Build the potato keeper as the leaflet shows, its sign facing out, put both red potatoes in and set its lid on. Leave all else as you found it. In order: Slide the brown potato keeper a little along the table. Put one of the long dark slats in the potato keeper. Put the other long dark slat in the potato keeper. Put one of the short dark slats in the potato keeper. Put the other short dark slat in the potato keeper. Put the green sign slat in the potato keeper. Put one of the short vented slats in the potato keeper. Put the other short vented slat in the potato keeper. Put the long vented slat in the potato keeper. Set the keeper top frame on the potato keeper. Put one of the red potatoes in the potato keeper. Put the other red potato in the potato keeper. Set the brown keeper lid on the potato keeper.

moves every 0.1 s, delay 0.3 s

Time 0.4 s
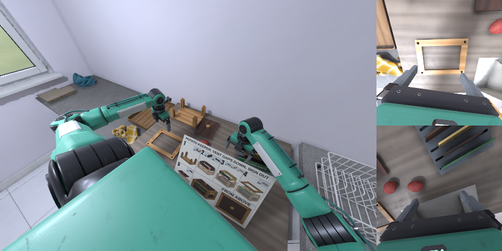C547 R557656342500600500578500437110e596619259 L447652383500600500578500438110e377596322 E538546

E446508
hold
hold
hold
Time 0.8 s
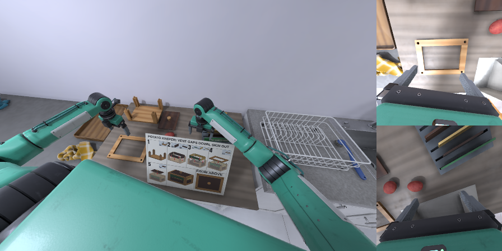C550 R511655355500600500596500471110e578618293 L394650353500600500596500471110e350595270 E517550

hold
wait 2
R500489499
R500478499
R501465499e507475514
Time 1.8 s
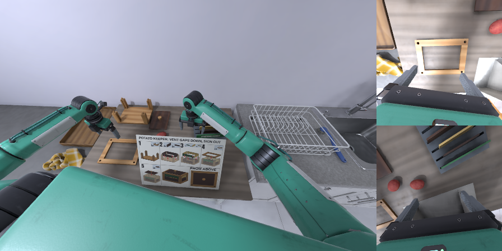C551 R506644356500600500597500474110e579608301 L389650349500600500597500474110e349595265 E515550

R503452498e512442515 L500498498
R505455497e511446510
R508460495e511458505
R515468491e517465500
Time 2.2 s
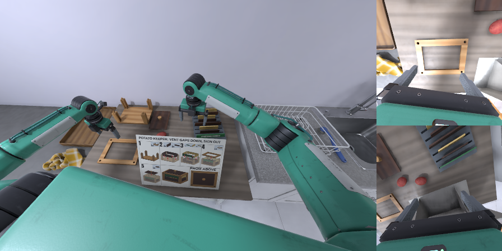C551 R507627355500600500597500474110e584591307 L389650349500600500597500474110e349595265 E515550

R522477486e523475496
R530486481
R536494478
R539497477e539494483
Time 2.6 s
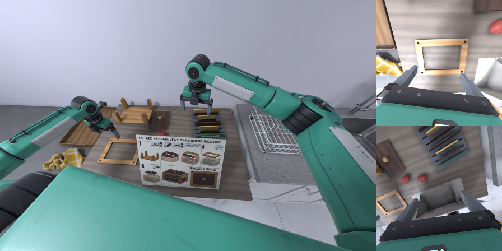C551 R511609353500600500597500474110e594569308 L389650349500600500597500474110e349595265 E515550

R540499476e542485480
R540499475
R540500474
R540499475
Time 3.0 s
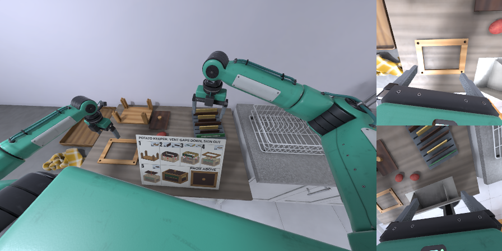C551 R526607344500600500597500474110e611566301 L389650349500600500597500474110e349595265 E515550

R540499475
R540499475e535499470
R540499475
R540499474
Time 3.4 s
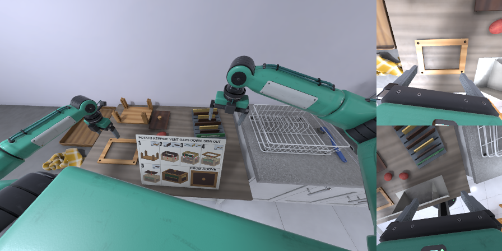C551 R543606334500600500597500474110e627566290 L389649349500600500597500474110e348595265 E515550

R541500474
R541501475
R540503475
R538506476500503500500
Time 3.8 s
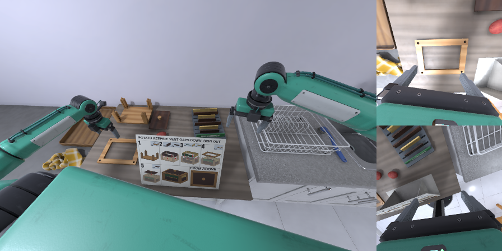C551 R560606323500600500597500474110e641566274 L389649349500600500597500474110e348595265 E515550

R537509476500507500500
R537512476500510500500e520501455
R537515476500512500500
R537517476499513500500
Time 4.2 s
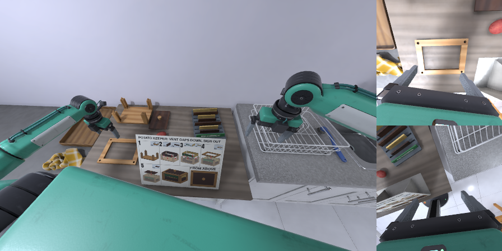C551 R577608313500600500596500471110e652567256 L389649349500600500597500474110e348595265 E515550

R536518477499512499500
R531516480500511499500
R526513483500509500500
R520509487500507500500
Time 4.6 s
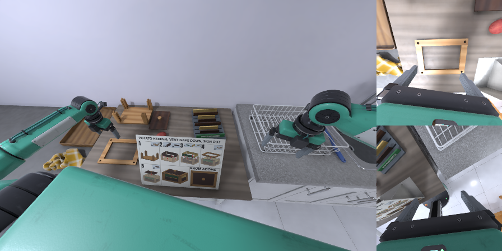C551 R593616303500600500589500454110e659569235 L389650349500600500597500474110e348595266 E515550

R515507490500505500500
R508504495
hold
R500499499
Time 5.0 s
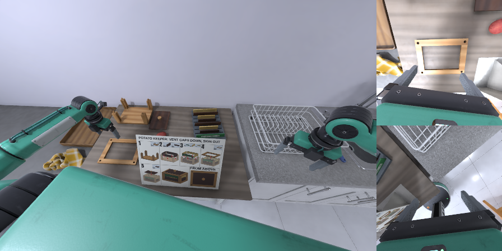C551 R603621297500600500583500444110e661569223 L389650350500600500597500474110e348595266 E515550

hold
hold
hold
R501499498
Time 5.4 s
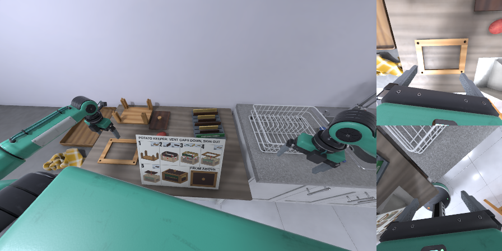C551 R604622296500600500582500443110e661568222 L389650350500600500597500474110e348595266 E515550

R501499497
hold
hold
R500499499
hold
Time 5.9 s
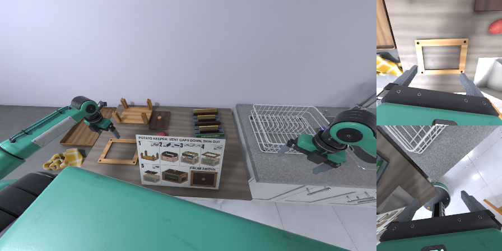C551 R604622296500600500582500443110e661568222 L389650350500600500597500474110e348595266 E515550

L500499499 B500501497
B499504487
B499509474
B498514461
B498518449
B498522439
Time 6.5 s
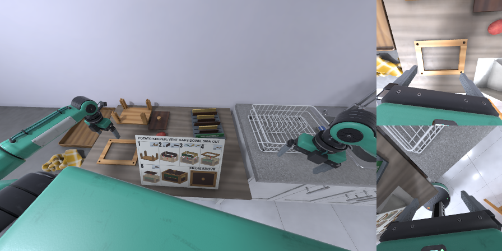C551 R604622296500600500582500443110e660568220 L389650350500600500597500474110e348595268 E515550

B498524432
B498526427
B498526425
B498526426
